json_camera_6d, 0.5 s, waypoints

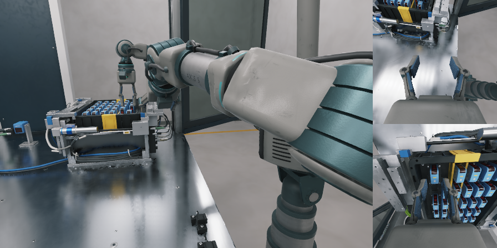R -250 -93 910, -1 96 27, -99 3 -15, 36. L -80 -49 597, -21 33 92, 96 -9 26, 70. Base. Camera 413, -1 -96 -28
{"right": {"position": [-0.250, -0.093, 0.910], "rotation": [0.153, 0.272, -0.950, -0.988, 0.030, -0.150], "gripper": 0.036}, "left": {"position": [-0.080, -0.049, 0.597], "rotation": [-0.165, -0.939, 0.301, 0.963, -0.087, 0.256], "gripper": 0.070}, "base": [0.000, 0.000, 0.000]}

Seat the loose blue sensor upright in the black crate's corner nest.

{"right": {"position": [-0.230, -0.127, 0.904], "rotation": [0.153, 0.274, -0.950, -0.988, 0.032, -0.149], "gripper": 0.036}, "left": {"position": [-0.080, -0.049, 0.598], "rotation": [-0.164, -0.939, 0.302, 0.963, -0.086, 0.257], "gripper": 0.070}, "base": [0.000, 0.000, 0.000]}
